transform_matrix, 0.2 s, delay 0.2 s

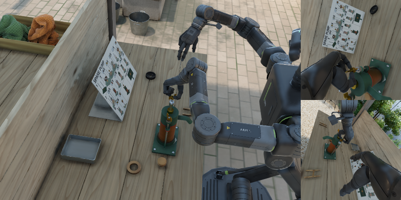R 450 -304 1105, 4 7 -100, 53 85 9, 96, tips 15 -12 123, 24 103 125, 7 106 125, -10 40 66, -21 39 60. L 496 -55 1016, 3 36 -93, -84 51 17, 4, tips 18 -32 107, 19 -59 108, 6 -44 68, -10 -42 60, -21 -41 54. Base. Camera 492 947 2000, 7 -70 -71, -99 -16 6
right matrix: -0.849 0.527 0.044 0.450 0.528 0.846 0.075 -0.304 0.002 0.087 -0.996 1.105; gripper: 0.096; thumb: 0.015 -0.012 0.123; index: 0.024 0.103 0.125; middle: 0.007 0.106 0.125; ring: -0.010 0.040 0.066; little: -0.021 0.039 0.060
left matrix: -0.535 -0.845 0.029 0.496 -0.784 0.509 0.355 -0.055 -0.315 0.167 -0.934 1.016; gripper: 0.004; thumb: 0.018 -0.032 0.107; index: 0.019 -0.059 0.108; middle: 0.006 -0.044 0.068; ring: -0.010 -0.042 0.060; little: -0.021 -0.041 0.054
base: 0.000 0.000 0.000

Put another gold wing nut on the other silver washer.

right matrix: -0.849 0.527 0.044 0.450 0.529 0.846 0.075 -0.304 0.002 0.086 -0.996 1.105; index: 0.023 0.105 0.124; middle: 0.006 0.106 0.126; ring: -0.010 0.041 0.065; little: -0.021 0.040 0.059
left matrix: -0.535 -0.844 0.029 0.495 -0.784 0.509 0.355 -0.055 -0.315 0.167 -0.934 1.005; gripper: 0.002; thumb: 0.018 -0.034 0.105; index: 0.019 -0.055 0.106; middle: 0.006 -0.044 0.067
